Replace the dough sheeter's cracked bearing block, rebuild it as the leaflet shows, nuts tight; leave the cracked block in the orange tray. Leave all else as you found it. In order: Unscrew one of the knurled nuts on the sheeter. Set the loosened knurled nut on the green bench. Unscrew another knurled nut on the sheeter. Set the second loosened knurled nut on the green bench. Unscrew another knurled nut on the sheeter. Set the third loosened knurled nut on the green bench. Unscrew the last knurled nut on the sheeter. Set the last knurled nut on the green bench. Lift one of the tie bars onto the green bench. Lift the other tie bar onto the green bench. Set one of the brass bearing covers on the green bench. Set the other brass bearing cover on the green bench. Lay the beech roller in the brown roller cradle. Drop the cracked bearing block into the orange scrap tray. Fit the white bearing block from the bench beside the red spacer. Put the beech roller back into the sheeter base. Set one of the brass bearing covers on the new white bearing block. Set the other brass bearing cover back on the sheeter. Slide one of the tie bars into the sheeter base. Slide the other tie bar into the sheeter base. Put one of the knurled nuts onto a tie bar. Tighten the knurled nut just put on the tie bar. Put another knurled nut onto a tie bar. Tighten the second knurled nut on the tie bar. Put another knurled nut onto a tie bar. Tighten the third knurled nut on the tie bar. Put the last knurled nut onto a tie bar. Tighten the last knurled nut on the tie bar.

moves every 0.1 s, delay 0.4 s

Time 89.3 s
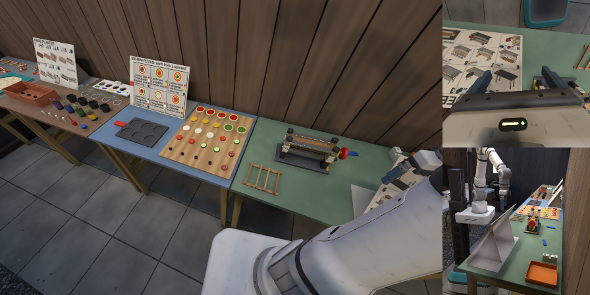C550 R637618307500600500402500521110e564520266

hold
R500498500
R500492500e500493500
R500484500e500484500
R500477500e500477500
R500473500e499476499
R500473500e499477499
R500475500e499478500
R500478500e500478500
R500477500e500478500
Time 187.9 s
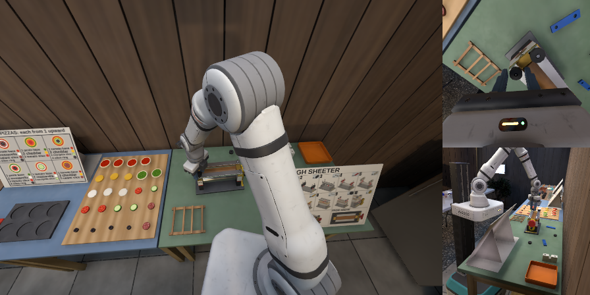C550 R473670348500600500542500591035e506538303

R500499500500435500500
R500499500500436500500
R501499500500436500500
R501499501500436500500
R500499501500435500500
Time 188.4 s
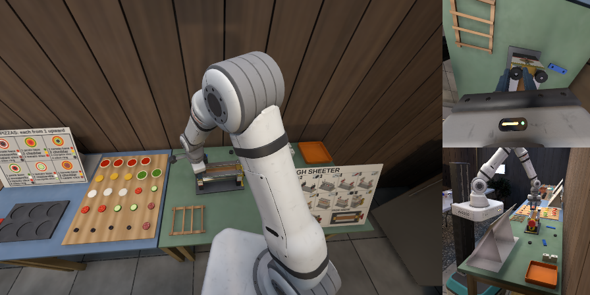C550 R473670348500600500443500582027e506537303

R500499501500435500500
R500499501500435500500
R500499501500436500500
R500499501500436500500
R500499500500436500500
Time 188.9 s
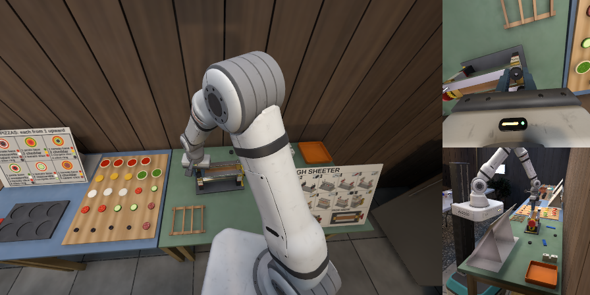C550 R473670349500600500401500485027e506537303

R500499500500435500500
R500499500500435500500
R500499500500435500500
R500500500500436500500
R500500500500436500500
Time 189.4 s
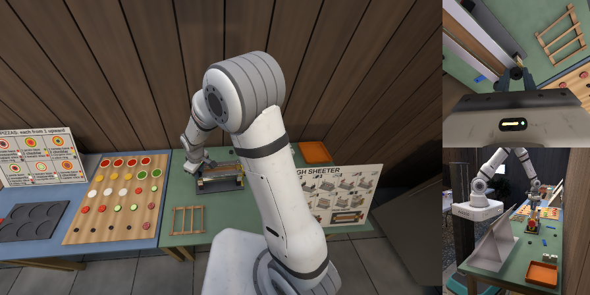C550 R473670349500600500470500405027e506537303

R500499500500436500500
R500499500500435500500
R500499500500435500500
R500499500501435500500
R501500500501442500515
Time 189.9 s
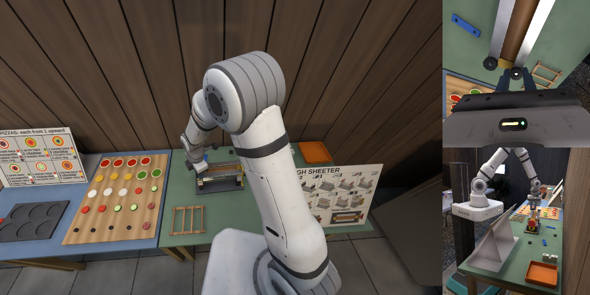C550 R473670349500600500564500423027e506537303

R501500500500472500509
R501500500500508500500
R501500500500539500500
R500500500500555500500
R500500500500563500500
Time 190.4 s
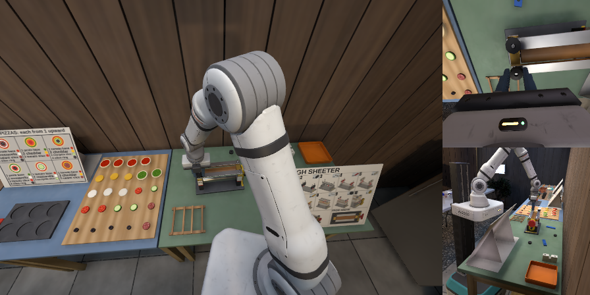C550 R473670348500600500598500518027e506537303

R500500500500564500500
R500499500500565500500
R499499500500565500500
R500500500500565500500
R500500500500564500500
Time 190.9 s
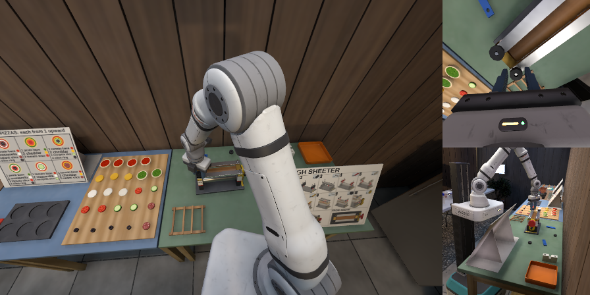C550 R473670349500600500576500435036e506537303

R500500499500564500500
R500499499500564500500
R500500500500565500500
R500500500500565500500
R500500500500564500500
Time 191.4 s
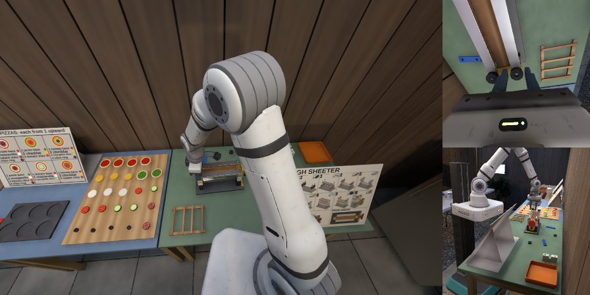C550 R473670349500600501475501403036e506537303

R500499500500564501500
R500499500500564501500
R500500500500565500500
R500500500500565500500
R500500500500564500500
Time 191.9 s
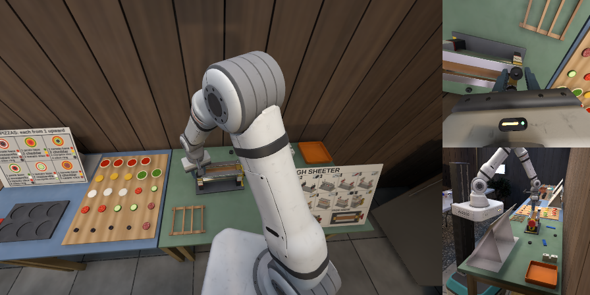C550 R473670349501600501405501469036e506537303

R500500500500564501500
R500500500500564501500
R500500500500565500500
R500500500500565500500
R500500500500565500500
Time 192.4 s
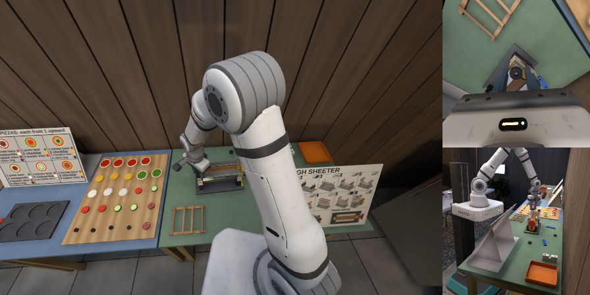C550 R473670348500600500439500579036e506537303

R500500500500560500500
R500499500500539500500
R500499500500517500500
hold
hold
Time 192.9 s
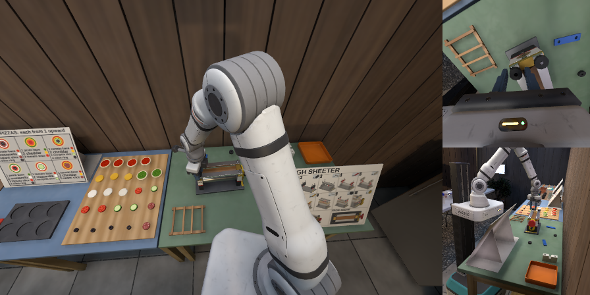C550 R473670348500600500534500594036e506537303

R500500500500488500464
R500501500500474500500
R500501500500456500500
R500501500500444500500
R500501500500437500500
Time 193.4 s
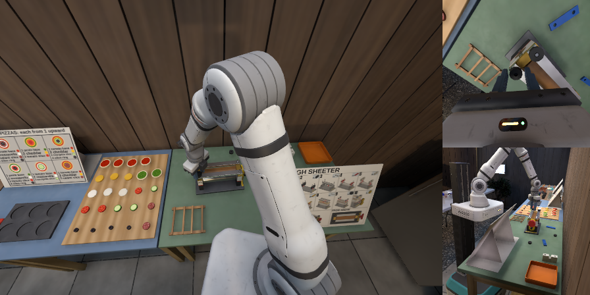C550 R473670348500600500556500583036e506537303

R501501500500435500500
R501501500500435500500
R501501500500435500500
R501501501500435500500
R500500501500435500500
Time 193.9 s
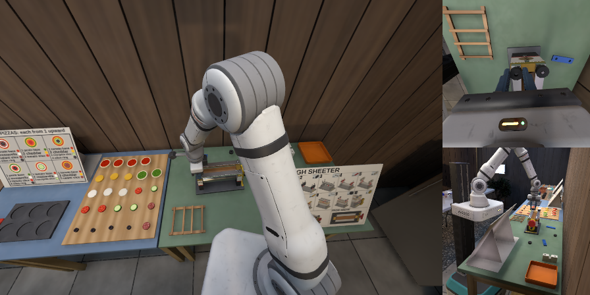C550 R473670348500600500463500593027e506537303

R500501501500435500500
R500501501500435500500
R500501501500435500500
R500501501500435500500
R500501501500435500500
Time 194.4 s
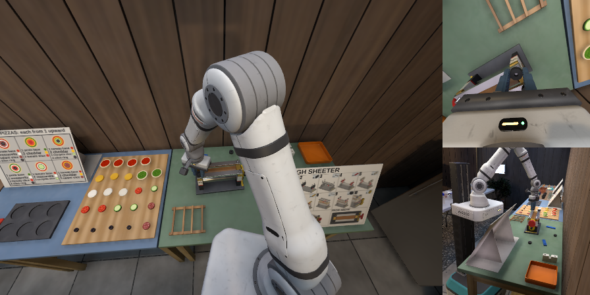C550 R473670349500600500402500519027e506537303

R500501501500435500500
R500500501500435500500
R500500501500435500500
R500500500500435500500
R500500500500435500500
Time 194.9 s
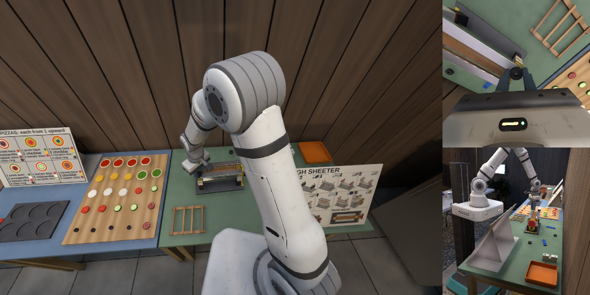C550 R473670349500600500449500414027e506537303

R500500500500436500500
R500501500500436500500
R500500500500436500500
R500500500500435500500
R500500500500435500500
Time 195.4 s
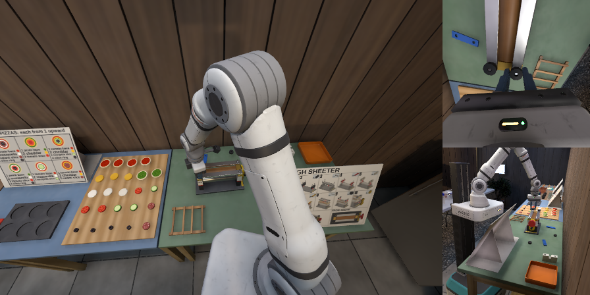C550 R473670349500600500556500417027e506537303

R500500500500440500500
R500499500500461500500
R500498500500483500500
hold
hold
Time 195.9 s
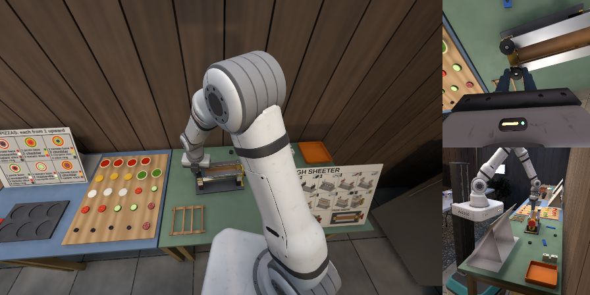C550 R473670348500600500599500512027e506537303

hold
R500493500500502500500
R501487500500504500500
R501480502500514500500
R502479507500525500500
R506485520500537500500
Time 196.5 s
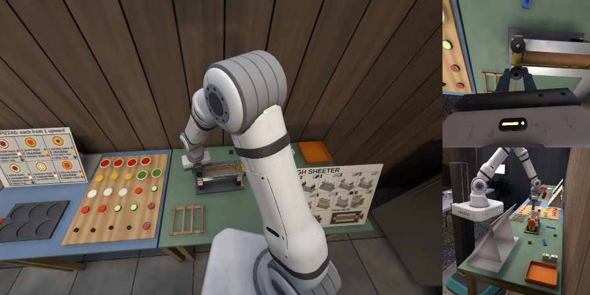C550 R473669348500600500596500526027e506537302

R512496533500545500500
R517506547500553500500
R520511555500558500500
R522514559500561500500
R523515558500562500500
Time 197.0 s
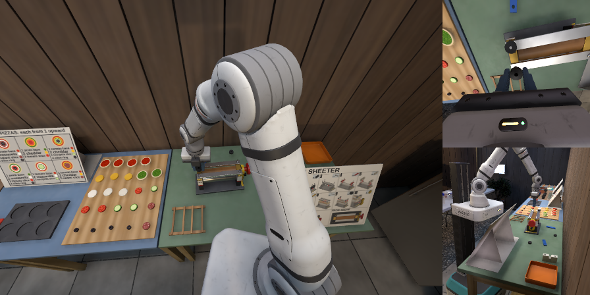C550 R474661354500600500599500487027e510535302

R522519555501562499500
R519523550501562499500
R515530541501562499500
R512536533501562500500
R509544524501561500500
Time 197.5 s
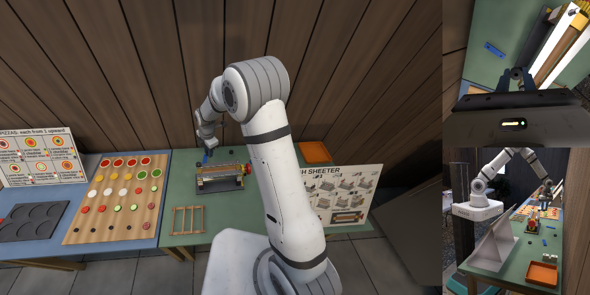C550 R484666378499600499550500413027e513544316

R506550517501560500500
R503550509500554500500
R501544504500545500500
R500531500501530500500
R499521499501517500500
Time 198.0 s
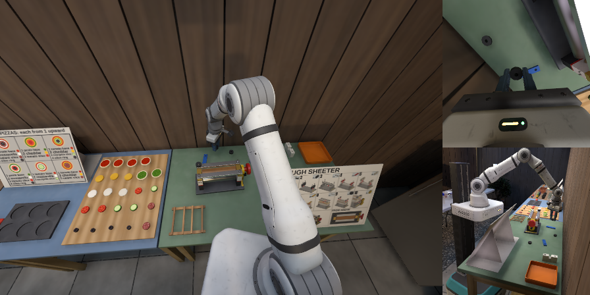C550 R492685399500600500439500421027e514566335

R499513499501507500500
R500510500500503500500
R500506500
hold
hold
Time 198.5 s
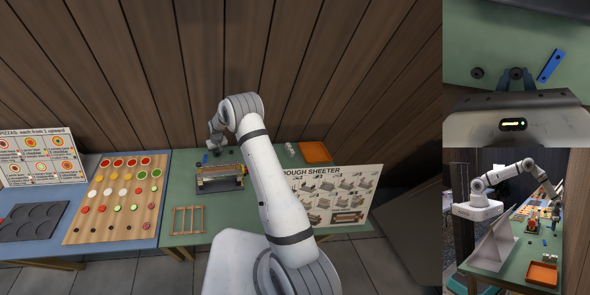C550 R493702401500600500405500468027e512576340

R500501500500499500518
hold
R500500500
hold
hold
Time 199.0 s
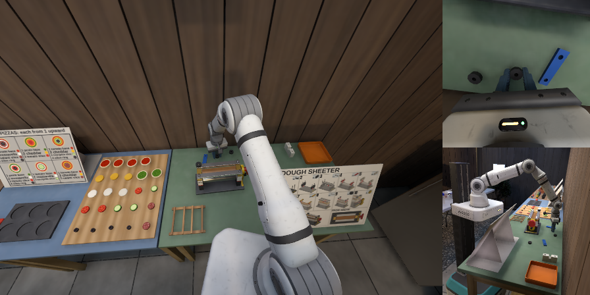C550 R493704401500600500405500469027e512577341

hold
R500495500
R500487500
R500480500500505500500
R500478500500512500500
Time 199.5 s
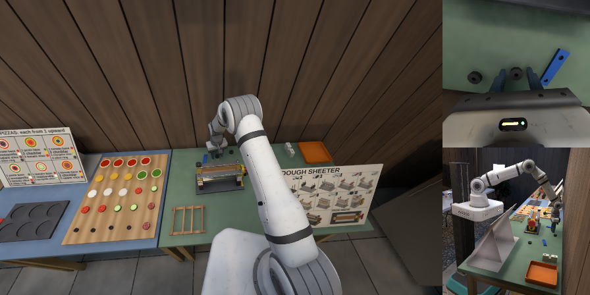C550 R493704401500600500405500468045e512577341

R499473498500524500500
R498463496500537500500
R495454490500549500503
R491451482500556501500
R485455472500560501500
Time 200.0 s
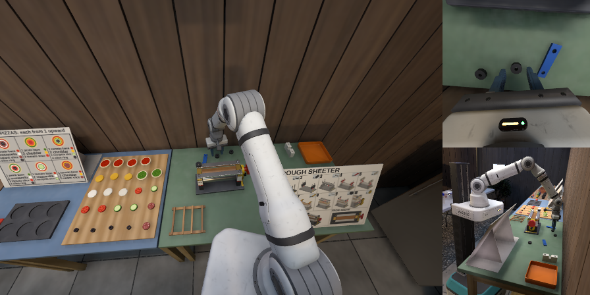C550 R493695400500600500401500484045e513571338

R480460463500561500496
R476465456499562500500
R474468452499562500500
R473470451500560500500
R473472453500557500500
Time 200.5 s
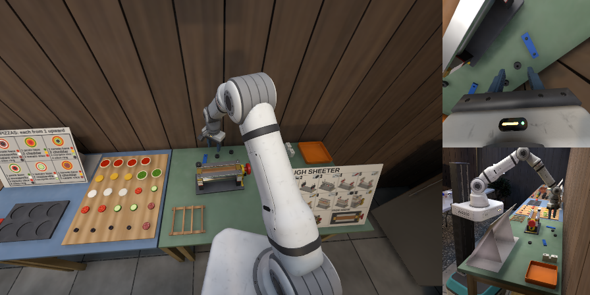C550 R487673390500600501430499571048e512553325

R477482460500553500500
R484497472499547501500
R491509484499538501500
R496514494499526500500
R499512498500515500500
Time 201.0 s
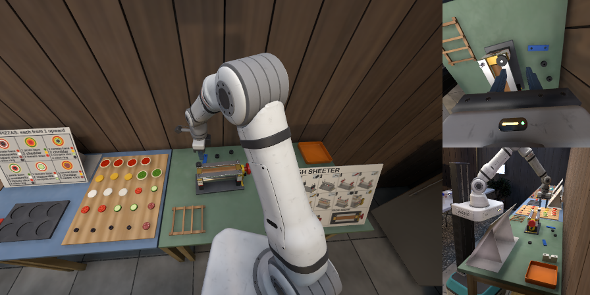C550 R474659367501600501522499597042e509538307

hold
R500501499
R500499499500500500500
hold
hold
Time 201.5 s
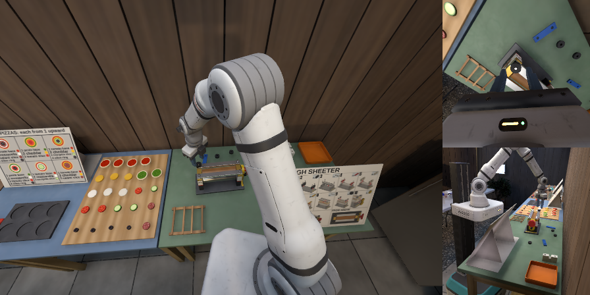C550 R471664362500600500560500580042e507539307

R500508500
R501516500
R501520500
R500516500500500500460
R500509500500500500460
R500503500500500500460
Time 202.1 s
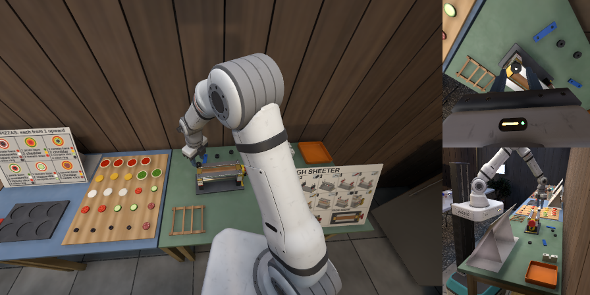C550 R471666362500600500560500580042e506541308

hold
R500500500500500500467
hold
R500500500500498500500
R500500500500489500500
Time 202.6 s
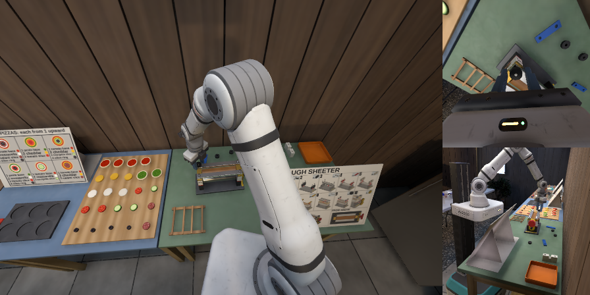C550 R471671362500600500560500580033e505543310

R500500500500476500500
R500500500500458500500
R500500500500444500500
R500500500500437500500
R500500500500435500500
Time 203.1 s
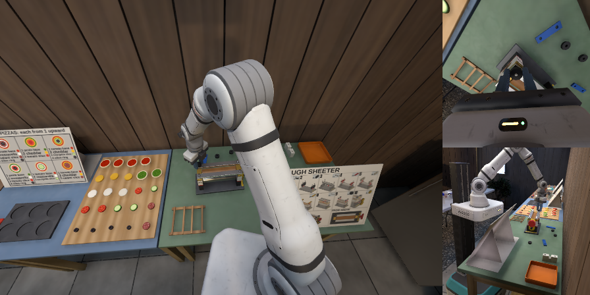C550 R471671362500600500552500585027e505543310

R500500500500435500500
R500500500500435500500
R500500500500436500500
R500500500500436500500
R500500500500435500500
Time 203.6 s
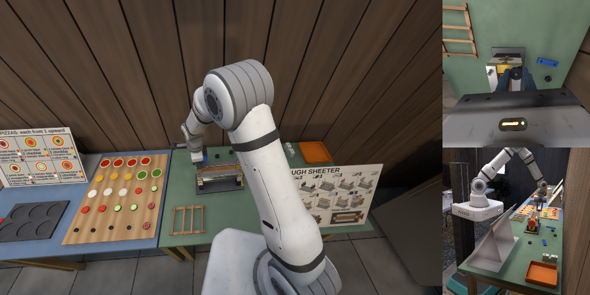C550 R471671362500600500468500595027e505543310

R500500500500435500500
R500500500500436500500
R500500500500436500500
R500500500500435500500
R500500500500435500500
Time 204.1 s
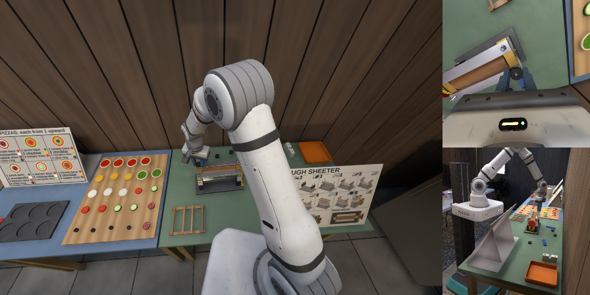C550 R471671362500600500400500501027e505543310

R500500500500435500500
R500500500500436500500
R500500500500436500500
R500500500500436500500
R500500500500435500500
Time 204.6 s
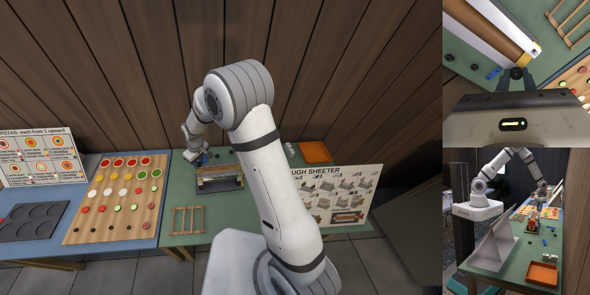C550 R471671363500600500445500416027e505543310

R500500500500435500500
R500500500500435500500
R500500500500436500500
R500500500500436500500
R500500500500441500514
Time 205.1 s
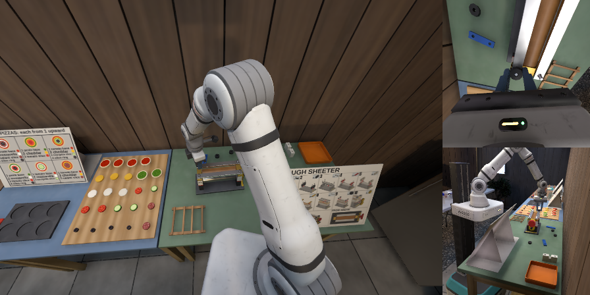C550 R471671362500600500560500420027e505543310

R500500500500471500509
R500500500500508500500
R500500500500539500500
R500500500500556500500
R500500500500563500500
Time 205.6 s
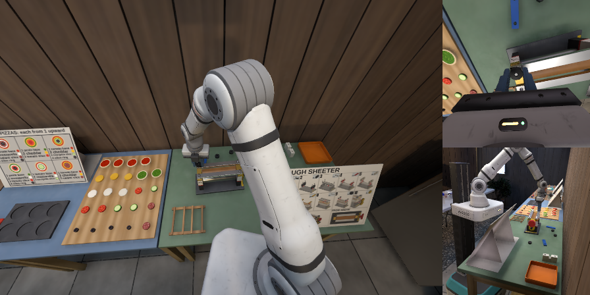C550 R471671362500600500599500513027e505543310

R500500500500564500500
R500500500500564500500
R501500499500565500500
R501500500500565500500
R500499500500565500500
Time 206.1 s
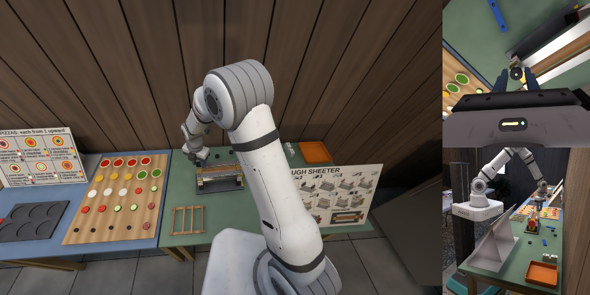C550 R471671362500600500580500440036e505543310

R500499500500564500500
R500500500500564500500
R500500500500564500500
R500500500500565500500
R500499499500565500500
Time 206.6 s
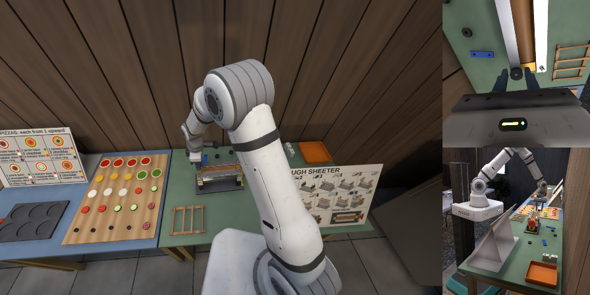C550 R471671363500600500492500400036e505543310

R500500499500564500500
R500500500500564500500
R500500500500564500500
R500499500500565500500
R500499500500565501500
